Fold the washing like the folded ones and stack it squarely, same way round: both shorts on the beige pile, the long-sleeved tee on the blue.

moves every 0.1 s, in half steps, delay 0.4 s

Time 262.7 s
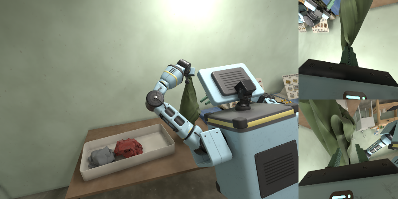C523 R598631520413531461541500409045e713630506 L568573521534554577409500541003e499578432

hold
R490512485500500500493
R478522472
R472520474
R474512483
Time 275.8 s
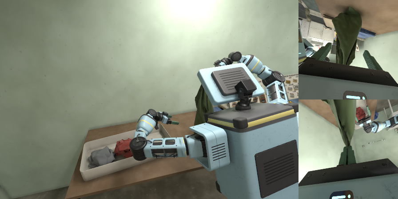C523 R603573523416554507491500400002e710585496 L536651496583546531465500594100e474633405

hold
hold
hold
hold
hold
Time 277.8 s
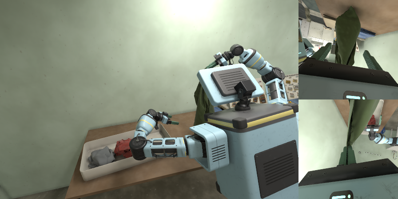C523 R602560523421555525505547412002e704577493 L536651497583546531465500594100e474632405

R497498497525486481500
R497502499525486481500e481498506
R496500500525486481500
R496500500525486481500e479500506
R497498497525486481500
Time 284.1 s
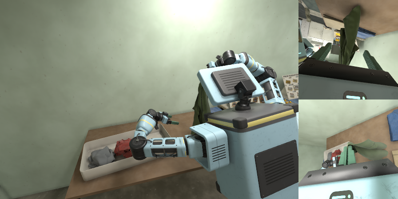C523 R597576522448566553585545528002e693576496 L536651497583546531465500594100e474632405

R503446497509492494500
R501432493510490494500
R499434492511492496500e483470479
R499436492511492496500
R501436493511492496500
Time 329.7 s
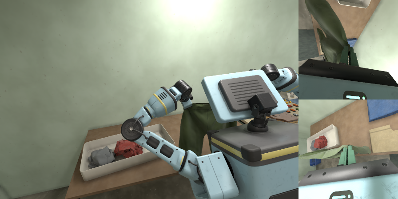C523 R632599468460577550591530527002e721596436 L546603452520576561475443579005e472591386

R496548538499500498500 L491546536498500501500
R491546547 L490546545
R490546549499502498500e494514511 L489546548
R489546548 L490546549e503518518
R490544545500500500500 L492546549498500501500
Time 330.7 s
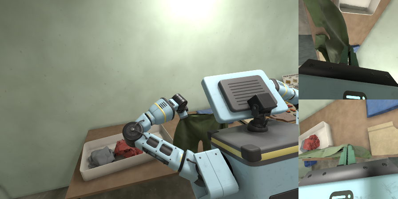C523 R629624484463581545593528525002e720606441 L543629468518581556477448582005e472602395

R495548545 L493548546500500500500e508514520
R493548546 L491548547498500501500
R492546544e484516513 L492546544
R490544545500500500500 L490544545
R492548544 L489548543
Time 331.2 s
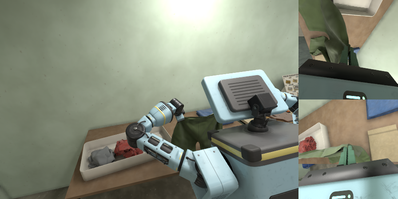C523 R627638497464582545593527525002e716613445 L541642481518581556477448582005e474607400

R492554544497502499500 L489554543
R491544547 L493546546500500500500
R491544547499500498500 L493546546498500501500
R491546547 L493548546
R489548548 L491546547
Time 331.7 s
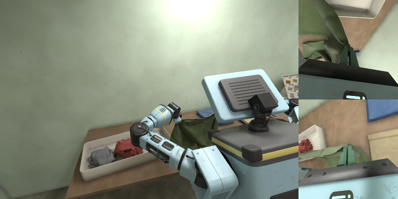C523 R625651509464582544593527525002e712618449 L538655493518582555477449583005e477612407

R490546545 L491542542
R494528528 L494524528
L497506510500498500500
hold
R502498499
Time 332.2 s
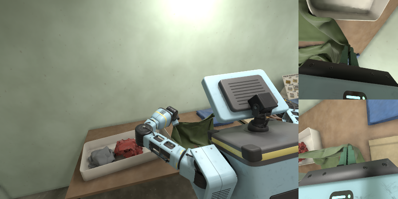C523 R622664522465583543593527525002e704624454 L536668506518582554477450584005e483619414

hold
hold
L500500500
hold
hold
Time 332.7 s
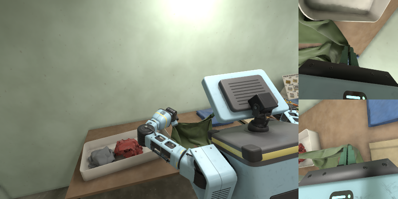C523 R622666524465583544593527525002e703625454 L536670508518582554477450584005e484619415

hold
R499498498
R500498496 L500500496 B502500500
R501500493 L501500493 B504500500
R501500493 L501500491 B505500500
R503502490 L502500488 B506500500
R503500486e507492497 L502498484 B507500500
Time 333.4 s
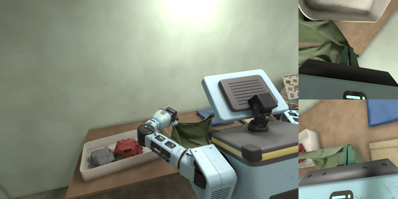C523 R621666524465583543593527525002e703625454 L536670508518582554477450584005e483619415

R503500481 L501498482 B508500500
R503500480 L501500480 B510499500
R504500479 L504500479 B511499499
R504500477 L504502479 B512500499
R505500474 L505502474 B513500500
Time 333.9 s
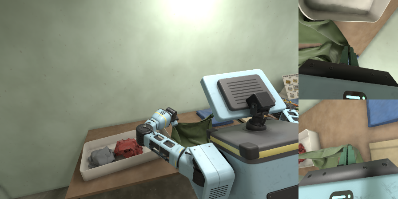C523 R621666524465583544593527525002e705624456 L536669508518582554477450583005e481619416

R503500471 L503500469 B514500500
R503500471 L503500471e488490486 B515500500
R505500470 L505500470 B516500499
R505500470 L506500467 B516499499
R504498468 L504498468 B516499500
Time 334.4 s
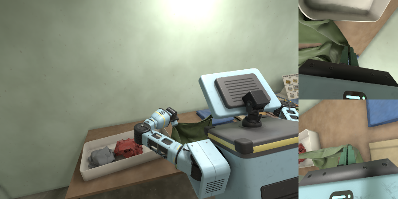C523 R622666524465583544593527525002e708624461 L536670508518582554477450583005e477619420

R506500465e513492490 L506498467 B517500500
R506500467 L506498465 B517500500
R504500468 L504500466 B517500499
R506502465 L504502466 B517500499
R506500465 L506500467 B517499499
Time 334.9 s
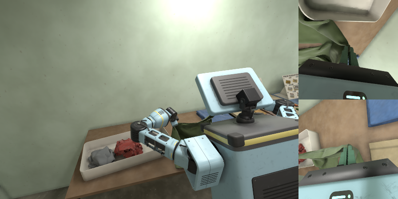C523 R622666524465583544593527524002e711624466 L536670508518582554477450583005e472618424

R504500468 L504500468 B516499500
R505500470 L504500468 B516500500
R505500470 L504500468 B515500500
R503498471 L503500471 B515500500
R504500473 L504500473 B514500500
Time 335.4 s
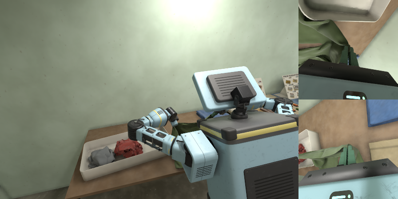C523 R622666524465583544593527524002e714624472 L536670508518582554477450584005e468618429

R505500474 L505500474 B513500499
R504500477 L504500477 B512499499
R503498480 L504500477e496492491 B510499500
R503500481 L503498481 B509500500
R504500483 L504498483 B508500500
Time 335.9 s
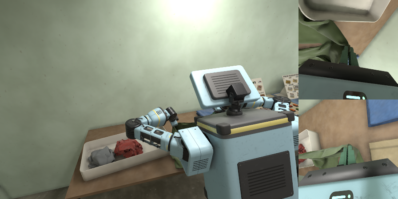C523 R622666524465583544593527524002e715624478 L536670508518582554477450584005e464619433

R503500486 L500502485 B507500500
R500500489 L502500488 B506500500
R501500491 L501498493 B504500500
L500500496 B503500500
R501498497 L500500496
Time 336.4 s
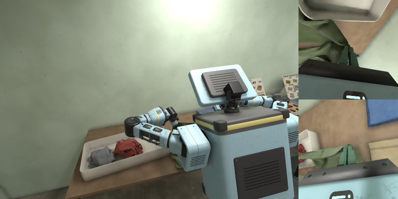C523 R622666524465583544593527524002e716624481 L536670508518582554477450584005e462618436

hold
hold
hold
hold
hold
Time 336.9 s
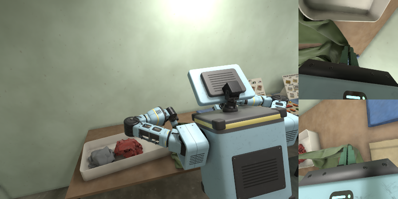C523 R622666524465583544593527524002e716624482 L536670508518582554477450584005e462618437

hold
R497518519497500499500 L497518519496500501500
R492538538494500496500 L494538535494500502500
R490548549493500494500 L494546543493500503500
R490544549496500495500 L491542542493500503500
R492544544496500495500 L490540541494500502500
R493548542494500496500 L490542541494500502500
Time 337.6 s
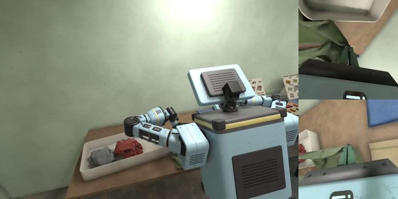C523 R621668526466584543593526524002e714625484 L536672510517583552477451584005e463619439

R491548542494500496500 L489542543492500501500
R490548545495500493500 L491540542492500501500
R490546545495500493500 L490540541494500502500e523508530
R492544544494500496500 L490542541494500502500
R493544546494500496500 L491544542493498503500
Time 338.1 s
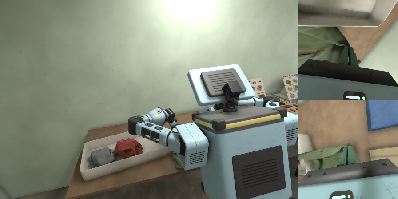C523 R619681539469587537594524523002e706630489 L533684522515587547479457588005e468624447

R491544547496500495500 L491544542493498503500
R490546545496500495500e456512520 L491542542494500502500
R490544545496502495500 L490542541494500502500
R492540544496502495500 L492536538494500502500
R493538542496500495500 L493530537494500502500
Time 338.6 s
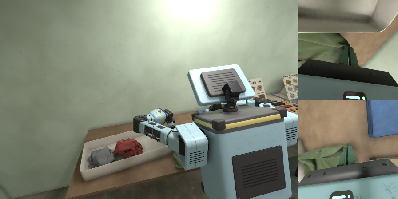C523 R616693551473591532595520522002e696635495 L531695533513590540479463590005e476628456

R493536542496500495500 L491528536494500502500
R493534542494500496500 L490530534494500502500
R492534544496500495500 L491530536494500502500
R492536544496500495500 L494530535494500502500
R491538542496500495500 L495528536494500502500
